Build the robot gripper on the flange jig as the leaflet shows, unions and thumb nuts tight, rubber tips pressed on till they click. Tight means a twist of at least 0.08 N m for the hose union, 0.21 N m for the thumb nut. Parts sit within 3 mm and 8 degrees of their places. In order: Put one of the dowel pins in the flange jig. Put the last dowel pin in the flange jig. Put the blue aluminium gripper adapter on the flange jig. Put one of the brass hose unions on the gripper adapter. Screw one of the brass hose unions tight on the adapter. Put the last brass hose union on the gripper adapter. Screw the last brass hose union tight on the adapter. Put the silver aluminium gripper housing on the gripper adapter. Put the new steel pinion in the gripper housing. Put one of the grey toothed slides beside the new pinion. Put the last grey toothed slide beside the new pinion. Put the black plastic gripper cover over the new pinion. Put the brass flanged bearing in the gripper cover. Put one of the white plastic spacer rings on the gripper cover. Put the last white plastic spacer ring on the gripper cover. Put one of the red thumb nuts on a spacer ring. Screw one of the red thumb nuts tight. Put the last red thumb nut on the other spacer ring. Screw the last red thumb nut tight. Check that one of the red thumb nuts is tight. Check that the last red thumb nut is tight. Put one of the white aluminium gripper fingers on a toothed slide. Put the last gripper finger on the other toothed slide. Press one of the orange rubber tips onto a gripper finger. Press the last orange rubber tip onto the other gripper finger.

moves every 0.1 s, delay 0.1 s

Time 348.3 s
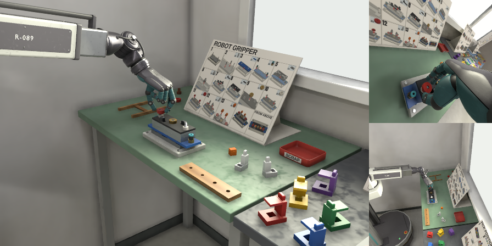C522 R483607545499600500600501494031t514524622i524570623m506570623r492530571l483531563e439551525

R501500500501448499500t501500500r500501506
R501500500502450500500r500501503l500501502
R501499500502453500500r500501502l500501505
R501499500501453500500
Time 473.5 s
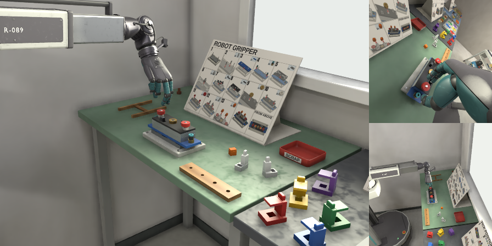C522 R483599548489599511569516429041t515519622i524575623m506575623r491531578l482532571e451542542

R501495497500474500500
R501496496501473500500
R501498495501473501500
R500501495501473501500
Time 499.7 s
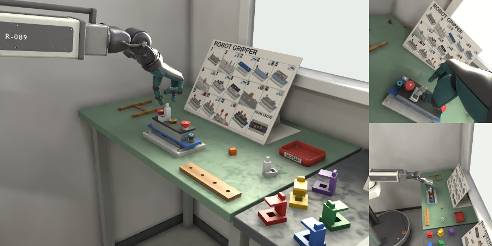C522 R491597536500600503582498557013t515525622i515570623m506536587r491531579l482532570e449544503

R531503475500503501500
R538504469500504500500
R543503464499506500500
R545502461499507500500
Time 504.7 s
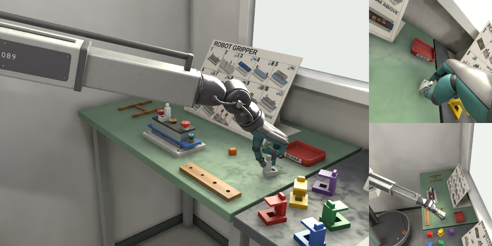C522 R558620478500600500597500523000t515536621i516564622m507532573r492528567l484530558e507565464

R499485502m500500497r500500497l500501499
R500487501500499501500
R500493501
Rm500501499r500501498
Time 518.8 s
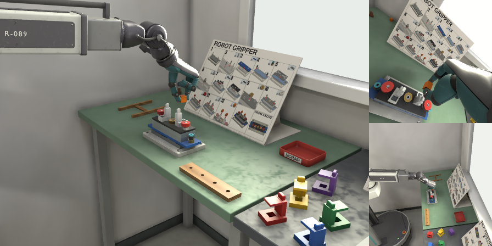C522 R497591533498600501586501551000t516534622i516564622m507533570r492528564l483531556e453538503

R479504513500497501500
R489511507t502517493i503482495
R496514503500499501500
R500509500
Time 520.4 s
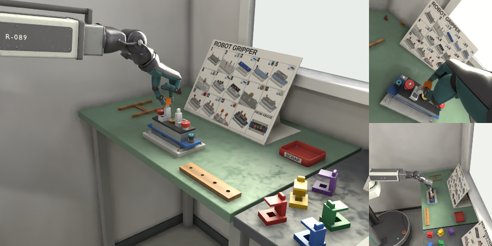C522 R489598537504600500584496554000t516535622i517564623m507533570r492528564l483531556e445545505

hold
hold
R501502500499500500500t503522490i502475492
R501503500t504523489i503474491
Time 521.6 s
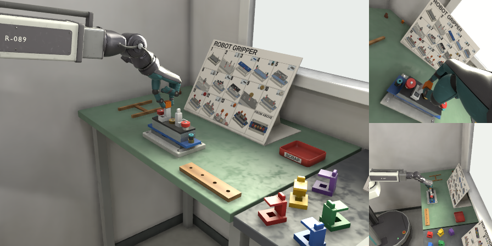C522 R489601537505600499584496554000t516535621i516563622m507533570r492528564l483531556e445547505

hold
hold
R501503500
R501500500
R501499500
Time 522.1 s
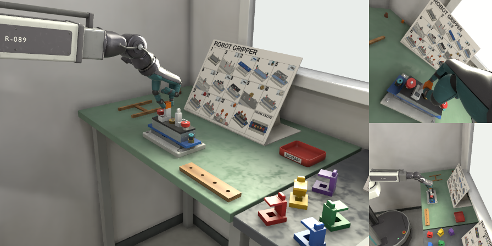C522 R489601537504600499584497554000t516535622i516563622m507533570r492528564l483531556e445547505

R501499500
hold
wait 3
R501499501
hold
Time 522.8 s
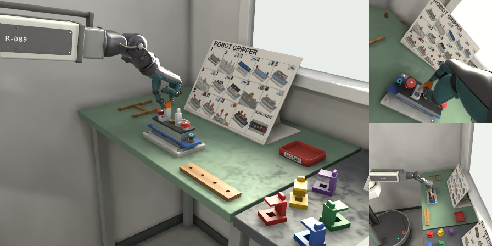C522 R489600537504600499584497554000t516534622i516563622m507533570r492528564l483531556e445547505

Rt501524489i504474491
hold
hold
Rt504523490
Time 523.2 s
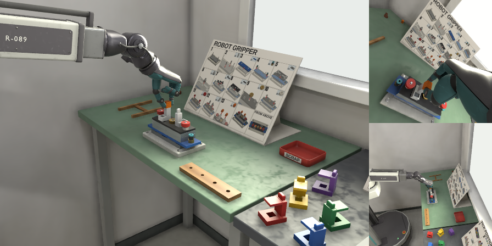C522 R489600537504600499584497554000t514535621i521563623m507533570r492528564l483531556e445547505

R501500501500502500500
R501501501500507500500
R500501501500507500500t506523489i499474490
R500501501500504500500
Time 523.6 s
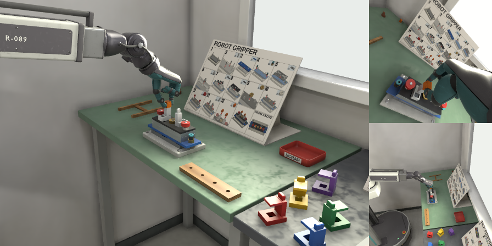C522 R489600537504600499587497548000t513535621i521563623m507533570r492528564l483531556e445547507

Rt508523489
Rt507525489i502475491
hold
Rt503513496i501488497r500500499
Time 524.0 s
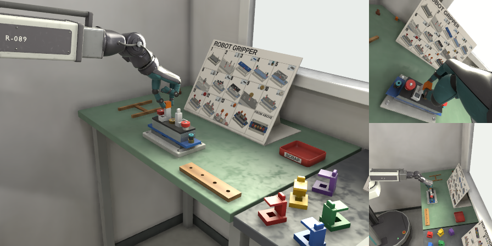C522 R489600537504600499588497547000t515533622i517562622m507533570r492528564l483531556e444547507

Rt499500500i500499500r500500501l501500500
Rt499499500i500501500r499500500l499500500
Rr500500499l499500500
Rt500500499r500500499l501500500
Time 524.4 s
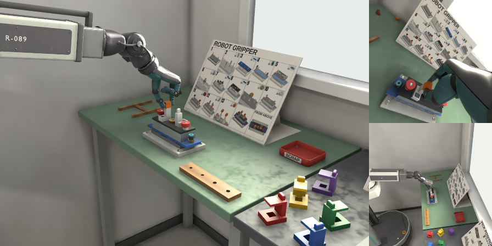C522 R489600538504600499588497547002t514531622i517564623m507533570r492528564l482531556e444547507

Rt500499500i500501500l501500500
Rt500495500i500505500m500500501r500500501l501500501
Rt501491500i499509500m500501508r500500505l500499505
Rt501494500i499507500m499502509r499501509l500500509
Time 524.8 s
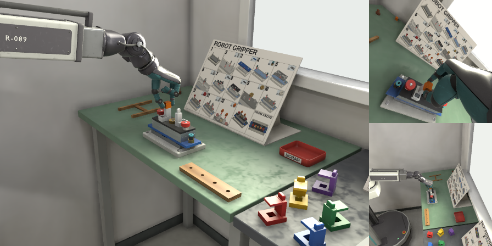C522 R489600538504600499588497547009t514527622i517569623m507533572r492528566l483531558e444547507

Ri498503500m499502509r499501506l500500506
Ri499500500m499502508r500501504l500502509
Ri499498500m500501503r500501503
R501497500m500501503r500501503
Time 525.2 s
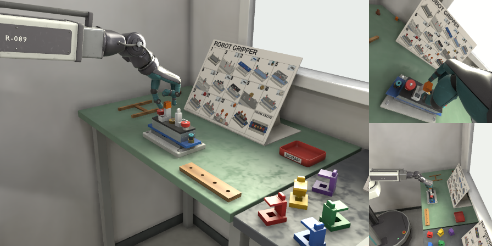C522 R489600538504600499588497547015t515524622i515571623m506535583r492530575l482532568e444547507

R501491500m500501503r499501502
R501485500r499501502l500501502
R500483500m500501502r500501501
R500486500
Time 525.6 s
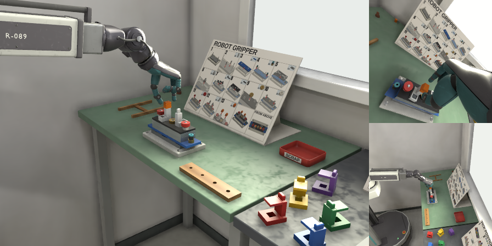C522 R489594537504600499588496547015t515524622i515571623m506536586r491531578l482532570e444542507

Rm500500501
hold
hold
hold
hold
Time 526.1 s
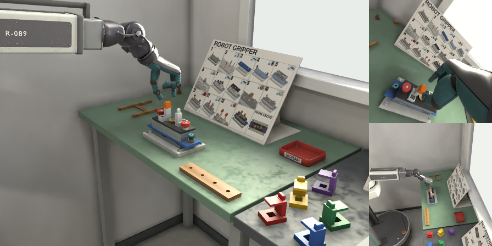C522 R489593537504600499588497547015t515524622i515571623m506536587r492532578l482533570e444541507

B506502500
B518504500
B531506500
B542509500
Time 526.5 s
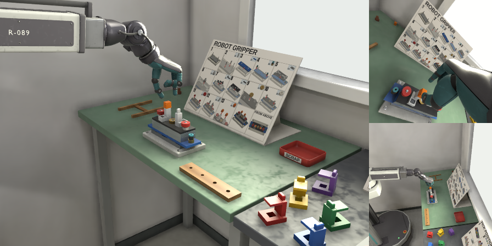C522 R492593544504600499588496547015t515524622i515571623m506536587r492532578l482533570e447541514

B550511500
B556512500
B559513500
B558513500
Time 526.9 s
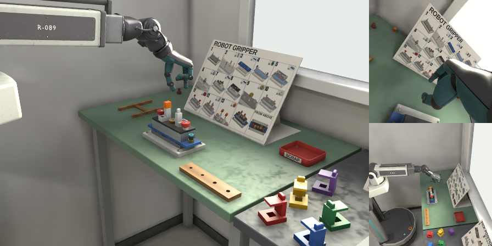C522 R502593566504600499588497547015t515524622i515571623m506536587r492532578l482533570e457541535

B555512500
B548510500
B538508500
B527506500
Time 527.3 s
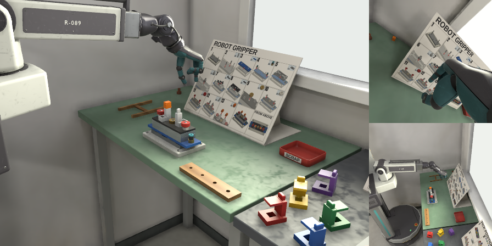C522 R510594585504600499588497547015t515524622i515571623m506536587r492532578l482533570e465541554

B514503500
R500498498
hold
hold
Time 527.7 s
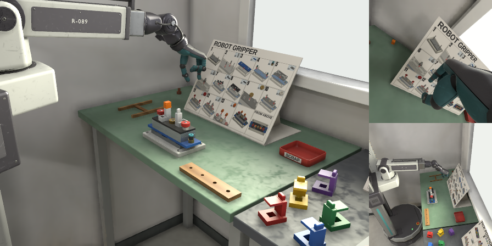C522 R512593588504600499588497547015t515524622i515571623m506536587r492532578l482533570e467541558

hold
R501489501500501500500t500501500i500498500
R501476502501503501500t500502500i500497500
R501464506502506502500t500502500i500499500
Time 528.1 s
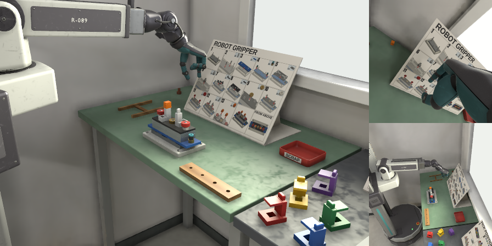C522 R512586589503600500590497544013t515525622i515569623m506536587r492532578l482533570e467537558

R502456513503508502500
R505455525504510502500
R508460536505512502500
R510473546506513502500
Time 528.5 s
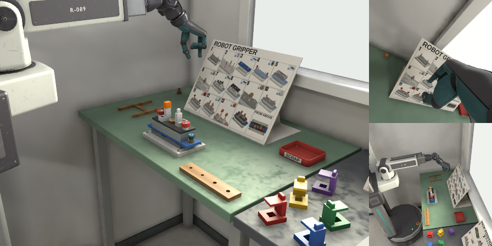C522 R513570598501600505595497531012t515526622i515569623m506536587r492532578l482533570e469522567

R512485554507514502500
R512495557507515502500
R512499558507516502500
R511500559508516501500
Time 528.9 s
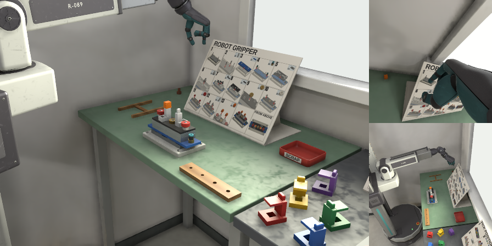C522 R518566622500599515600499509012t515526622i515569623m506536587r492532578l482533570e474519590

R511500560508516500500
R509506558508517500500
R507516554508517500500
R507531546508516499500
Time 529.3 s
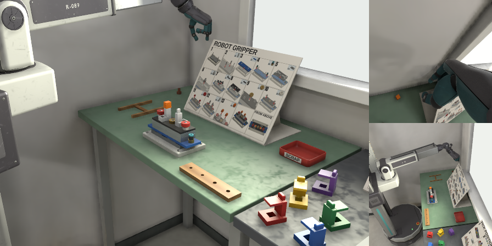C522 R522569647505597525599499484012t515526622i515569623m506536587r492532578l482533570e477522616

R507543538508515498500
R506552527508514498500
R503557519507513498500
R502556510505512498500
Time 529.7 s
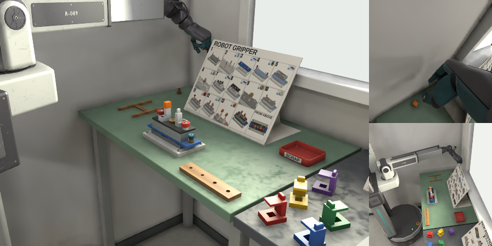C522 R525590660513593533593500463012t515526622i515569623m506536587r492532578l482533570e477542630

R500551505505510498500
R500544502504508499500
R500537501503506499500
R500530501501504499500
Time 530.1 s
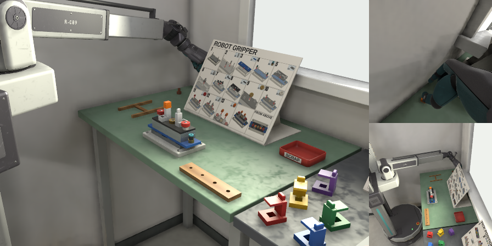C522 R525609662520591537588500452012t515526622i515569623m506536587r492532578l482533570e476560634

R500523500501502500500
R501513499
hold
hold
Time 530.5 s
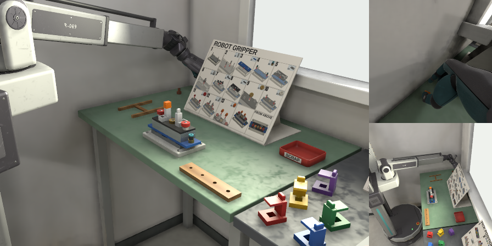C522 R525616662521591537587500450012t515526622i515569623m506536587r492532578l482533570e476566634

hold
hold
R499510498
R498520497499500500500
R499523498
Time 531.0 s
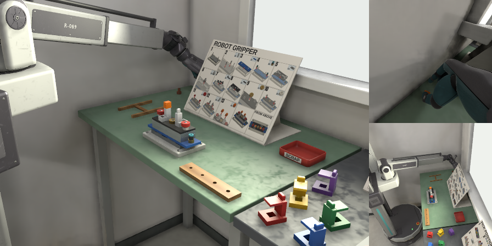C522 R525620661521591537587500450012t515526622i515569623m506536587r492532578l482533570e475570634

R500521499
R501517499
R501512500
R500507500
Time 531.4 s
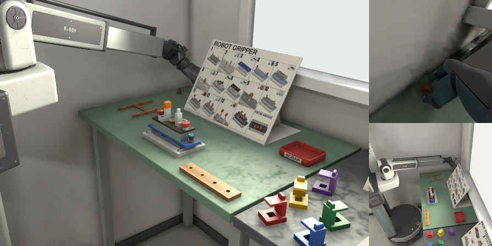C522 R525627661521591536587500450012t515526622i515569623m506536587r492532578l482533570e475576634

hold
hold
hold
Rt500503500i501495499
R501500500t500504500i501493499
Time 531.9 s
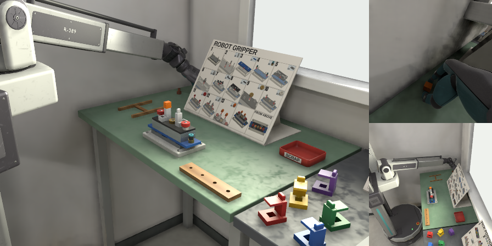C522 R525628661521591536587500450011t515526622i515568623m506536587r492532578l482533570e475577634

Rt500504500i500496499
Rt500504500i500501500
Rt500504500
Rt500504500i500502501
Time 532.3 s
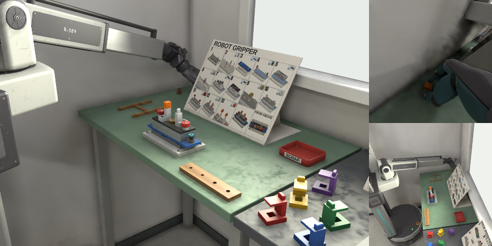C522 R525628661521591536587500450004t515532622i516565622m506536587r492532578l482533570e475577634

Rt499504500
Rt500504500i500499500
Rt500504500i500497500
Rt500504500i500496499
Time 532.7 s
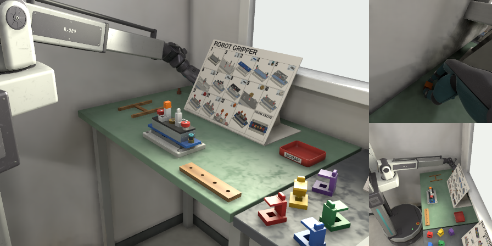C522 R525628661521591536587500450000t515536622i516565623m506536587r492532578l482533570e475577634

Rt500502499i500499500
Rt501508496i501493498m500499498r500499497l501499499
Rt502515494i502486497m500498496r500499496l501499496
Rt502516493i503483496m500498496r500499496l502499496
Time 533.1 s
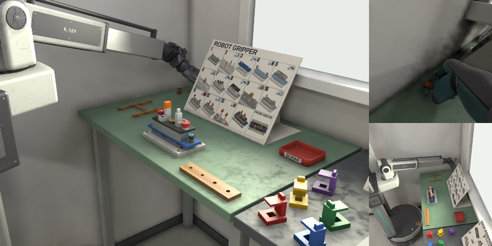C522 R525628661521591536587500450000t515538621i516564622m506535585r492531576l482532568e475577634

Rm500498496r500499496l502499496
Ri502483495m500498496r500499496l501499496
Rm500499496r500499496l501499496
Rm500499496r500499496l501499496
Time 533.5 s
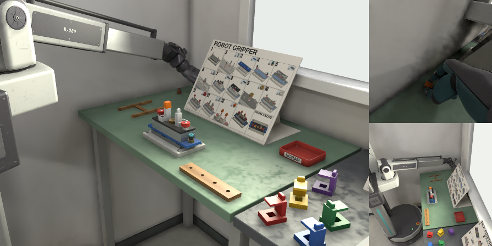C522 R525628661521591536587500450000t515538621i516563622m506533580r492530572l483530563e475577634

Rt502516493m500499496r500499496l501500497
R501496500m500499496r500499496
R501490500500499500500m501499496r500499496l500501498
R501486499m501499496r500500496
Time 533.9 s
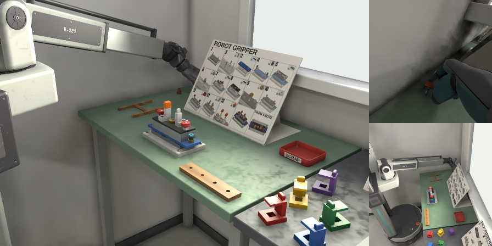C522 R525626661521591536587500451000t515538621i516563622m507532575r492528568l484530559e475575634

R501484499
R501487499501500500500m500500497r500500497l500500499
R501493500
hold
